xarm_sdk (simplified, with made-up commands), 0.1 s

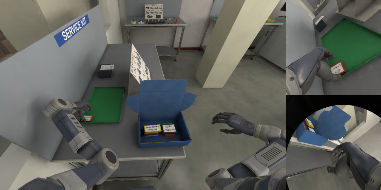R 401 -414 938, 42 27 -87, 57 67 48, 44, tips 15 18 125, 21 76 126, 4 77 126, -13 77 122, -27 79 109. L 538 319 898, 0 -1 -100, -100 6 0, 62, tips 15 -8 125, 21 -85 126, 4 -85 125, -13 -85 122, -27 -87 109. Base. Camera 115 -5 1475, 71 -3 -71, -5 -100 0
right.set_servo_cartesian([401.3, -413.7, 938.2, 151.0, 7.1, 135.9])
right.set_gripper_position(389)
right.move_thumb(14.9, 17.5, 124.7)
right.move_index(20.8, 76.1, 126.0)
right.move_middle(3.6, 76.8, 125.8)
right.move_ring(-12.9, 77.1, 121.6)
right.move_little(-27.4, 79.1, 108.9)
left.set_servo_cartesian([538.2, 318.5, 898.4, 180.0, -0.3, -93.5])
left.set_gripper_position(545)
left.move_thumb(15.0, -8.3, 124.6)
left.move_index(21.1, -84.9, 125.6)
left.move_middle(3.5, -84.8, 125.4)
left.move_ring(-12.7, -85.1, 121.9)
left.move_little(-27.4, -87.3, 109.3)
base.move(0.0, 0.0, 0.0)

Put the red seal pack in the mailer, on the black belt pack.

right.set_servo_cartesian([401.5, -413.8, 938.1, 151.0, 7.0, 135.9])
right.set_gripper_position(388)
right.move_thumb(15.1, 18.0, 124.7)
right.move_index(20.8, 76.3, 126.0)
right.move_middle(3.6, 76.0, 125.7)
right.move_ring(-12.9, 76.5, 121.6)
right.move_little(-27.4, 79.3, 108.9)
left.set_servo_cartesian([540.8, 321.8, 891.2, 180.1, -0.1, -93.4])
left.set_gripper_position(549)
left.move_thumb(15.1, -8.3, 124.5)
left.move_index(21.0, -85.1, 125.5)
left.move_middle(3.6, -84.8, 125.4)
left.move_ring(-12.7, -85.5, 121.9)
left.move_little(-28.1, -86.9, 109.1)
